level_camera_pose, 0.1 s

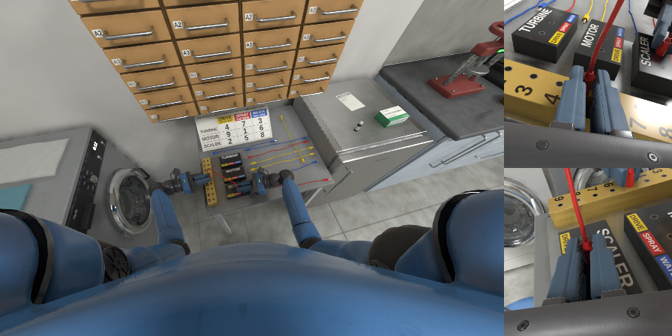R -61 740 324, -95 30 -8, -9 0 100, 12. L -219 742 377, 88 24 41, 42 0 -91, 12. Base. Camera 794, 0 86 50, 100 0 0
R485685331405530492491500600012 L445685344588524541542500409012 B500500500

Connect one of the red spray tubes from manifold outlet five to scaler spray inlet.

R485685331405531492491500600027 L445686345588524541542500409027
